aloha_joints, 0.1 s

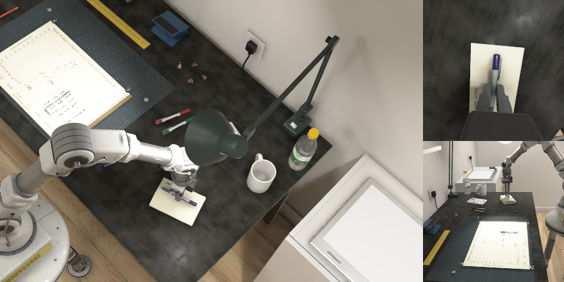R joints 29 33 -2 98 1 49 40, 452 -254 56, -1 0 -100, -94 -33 1, 9. Torso joints 137. Camera -82 -651 1674, 40 25 -88, 69 -71 11
[0.500, 0.570, -0.039, 1.716, 0.023, 0.862, 0.689, 0.11, 0.137]

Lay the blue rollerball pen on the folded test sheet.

[0.492, 0.618, -0.040, 1.712, 0.028, 0.816, 0.698, 0.00, 0.137]
